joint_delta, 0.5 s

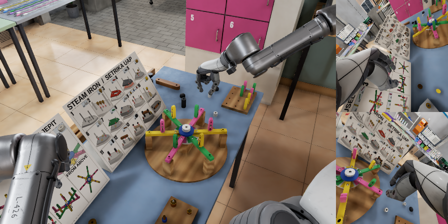R joints 116 52 -114 114 70 -34 69, 660 -36 198, 1 1 -100, 85 53 2, 10, tips 15 32 134, 16 69 136, 7 47 80, -11 43 71. L joints 110 120 -103 119 110 -56 -6, 483 532 244, 0 0 -100, -92 40 0, 32, tips 15 -27 134, 25 -75 135, 7 -75 135, -11 -44 71. Torso joints 626. Base. Camera -8 464 804, 68 -34 -66, -46 -89 -2

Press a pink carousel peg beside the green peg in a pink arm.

R488580464463601550310499t500500500i500500499m499500500r500500500 L500500499499501500499499t500501500i500501500m500500500r500500500 B500500500
